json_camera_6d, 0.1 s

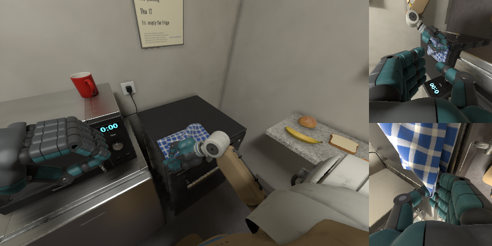R -54 168 618, -62 36 69, 37 92 -15, 0, tips 0 -12 180, 43 7 184, 14 7 184, -14 7 184, -43 7 184. L -235 77 325, 68 7 72, -39 88 27, 26, tips 0 27 180, 43 -24 183, 14 -24 183, -14 -24 183, -43 -24 183. Head -31 39. Camera 576, 0 -77 -63
{"right": {"position": [-0.054, 0.168, 0.618], "rotation": [0.691, -0.159, 0.705, 0.365, 0.919, -0.151], "gripper": 0.000, "thumb": [0.000, -0.012, 0.180], "index": [0.043, 0.007, 0.184], "middle": [0.014, 0.007, 0.184], "ring": [-0.014, 0.007, 0.184], "little": [-0.043, 0.007, 0.184]}, "left": {"position": [-0.235, 0.077, 0.325], "rotation": [0.619, 0.466, -0.632, -0.385, 0.882, 0.273], "gripper": 0.026, "thumb": [0.000, 0.027, 0.180], "index": [0.043, -0.024, 0.183], "middle": [0.014, -0.024, 0.183], "ring": [-0.014, -0.024, 0.183], "little": [-0.043, -0.024, 0.183]}, "head": [-0.549, 0.681]}

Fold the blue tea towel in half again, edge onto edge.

{"right": {"position": [-0.051, 0.172, 0.615], "rotation": [0.691, -0.159, 0.705, 0.365, 0.918, -0.151], "gripper": 0.000, "thumb": [0.000, 0.011, 0.168], "index": [0.043, -0.003, 0.179], "middle": [0.014, -0.003, 0.179], "ring": [-0.014, -0.003, 0.179], "little": [-0.043, -0.003, 0.179]}, "left": {"position": [-0.235, 0.077, 0.325], "rotation": [0.618, 0.466, -0.632, -0.386, 0.881, 0.272], "gripper": 0.026, "thumb": [0.000, 0.028, 0.180], "index": [0.043, -0.024, 0.183], "middle": [0.014, -0.025, 0.183], "ring": [-0.014, -0.025, 0.183], "little": [-0.043, -0.024, 0.183]}, "head": [-0.548, 0.681]}
